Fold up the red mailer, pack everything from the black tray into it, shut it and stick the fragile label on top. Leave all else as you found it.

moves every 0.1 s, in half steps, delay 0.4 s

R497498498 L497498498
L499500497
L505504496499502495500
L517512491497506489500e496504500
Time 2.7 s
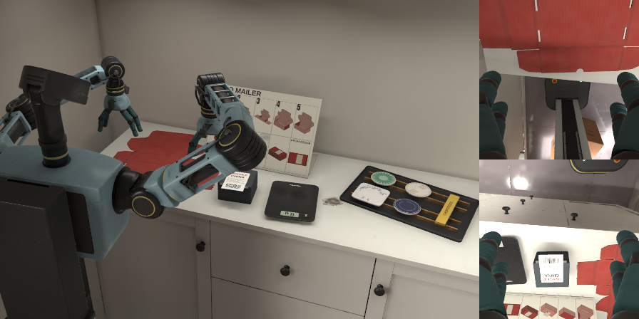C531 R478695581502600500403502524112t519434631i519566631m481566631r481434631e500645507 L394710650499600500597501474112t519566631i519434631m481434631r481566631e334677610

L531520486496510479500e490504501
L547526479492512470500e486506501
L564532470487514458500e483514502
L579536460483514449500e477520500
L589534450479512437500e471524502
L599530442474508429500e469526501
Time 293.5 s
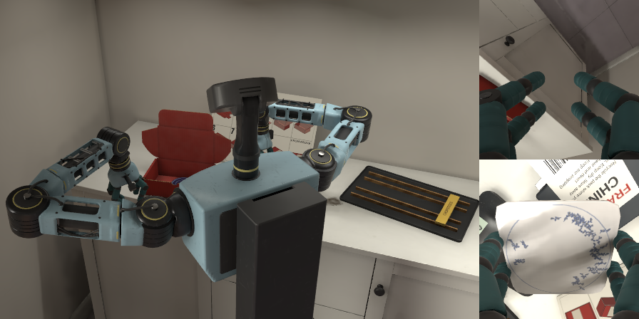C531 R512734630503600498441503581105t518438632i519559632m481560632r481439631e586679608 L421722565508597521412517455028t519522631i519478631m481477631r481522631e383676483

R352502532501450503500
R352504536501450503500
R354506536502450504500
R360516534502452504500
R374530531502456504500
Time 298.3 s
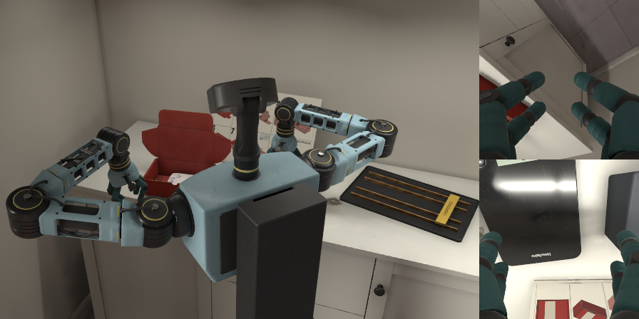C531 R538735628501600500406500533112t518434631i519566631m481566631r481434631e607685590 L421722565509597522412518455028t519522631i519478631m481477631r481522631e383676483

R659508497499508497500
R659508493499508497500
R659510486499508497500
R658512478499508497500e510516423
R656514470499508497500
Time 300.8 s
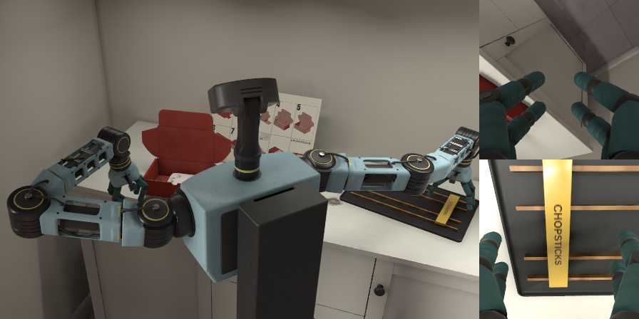C531 R676747607501600500416500555112t518434631i519566631m481566631r481434631e621692555 L421722565508597522412517455028t519522631i519478631m481477631r481522631e383676483

R495532501t500512500i500488500m500488500r500512500
R493548500497500501500r500512500
R493552500t500510499i500490499m500490499r500511499
R496550500t500510499i500490499m500490499r500511499
R497542501t500511500i500489500m500489500r500512500
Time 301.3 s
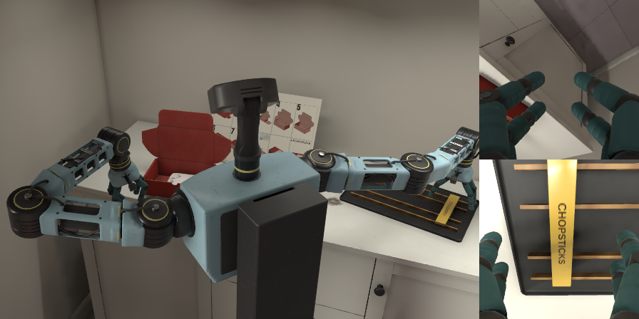C531 R677748607502600500416502555112t518436632i519565631m481565632r481435631e621692556 L421722565508597522412517455028t519522631i519478631m481477631r481522631e383676483

R498528499t500512500i500488500m500488500r500513500
Rt500512500i500488500m500488500r500512500
R499504497t500505500i500490500m500490500r500505500
Rt500504500i500495500m500495500r500505500
hold
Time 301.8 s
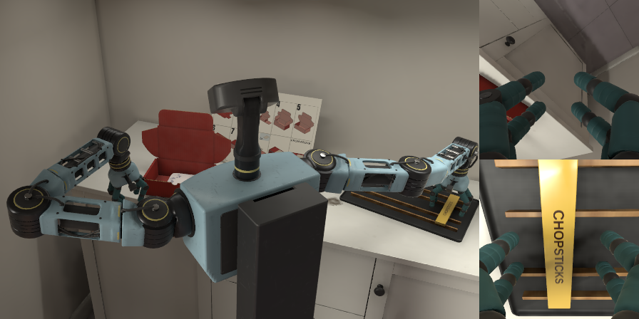C531 R676758607501600498417502555077t518454631i519548631m481548631r481454631e620695557 L421722565508597522412517455028t519522631i519478631m481477631r481522631e383676483

Rt500507499i500492499m500492499r500510499
Rt500502500i500496500m500496500r500503500
Rt500504500i500496500m500496500r500504500
Rt500504500i500495500m500495500r500504500
Rt500505500
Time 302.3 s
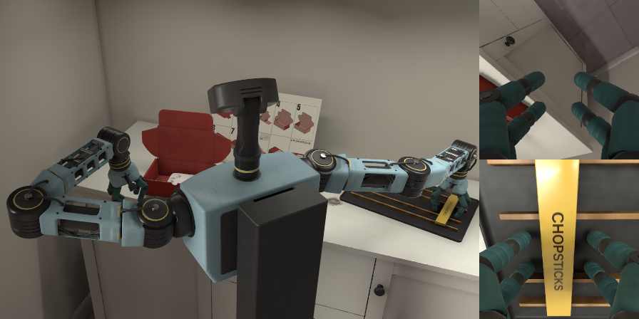C531 R676760607501600498416502555055t518465631i519536631m481536631r481465631e620696558 L421722565508597522412517455028t519522631i519478631m481477631r481522631e383676483

Rt500505500i500495500m500495500r500505500
Rt500505500i500495500m500495500r500504500
Rt500505500i500495500m500495500r500504500
Rt500505500i500495500m500495500r500504500
Rt500505500i500495500m500495500r500504500
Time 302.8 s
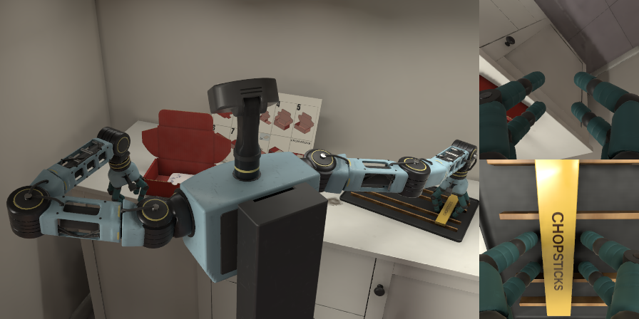C531 R676760607501600499416502555041t518472631i519528631m481529631r481472631e620696558 L421722565508597522412517455028t519522631i519478631m481477631r481522631e383676483

Rt500499500i500501500m500500501r500504500
Rt500504499i500493498m500494498r500505499
Rt500509497i500485495m500485495r500513496
Rt500515495i500477492m500478491r500520493
Ri500479492r500520492
